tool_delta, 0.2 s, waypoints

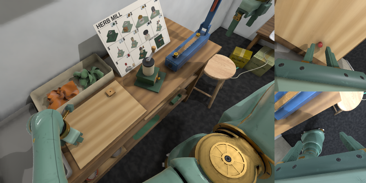R 411 396 528, 0 100 0, 88 0 48, 110. L -302 590 125, 0 100 0, 92 0 -40, 32. Base. Camera 641, -6 86 50, 100 7 0

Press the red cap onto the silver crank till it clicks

R500500500 L500499516500500500497 B500500500
